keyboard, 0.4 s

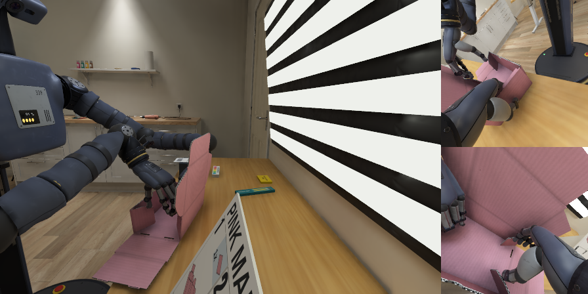R -161 294 537, 0 100 0, 97 0 -25, 68, tips 14 6 125, 21 89 126, 4 89 125, -13 90 122, -27 90 109. L -119 356 733, -1 100 1, 55 0 83, 3, tips 22 -59 115, 22 -79 127, 4 -74 126, -13 -69 122, -28 -93 108. Base. Camera 376, 0 22 98, 100 -2 0

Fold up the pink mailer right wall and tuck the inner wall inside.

R> a1 r22 s3 z7 thumb 0 -1 0 index 0 1 0 ring 0 1 0 L> x3
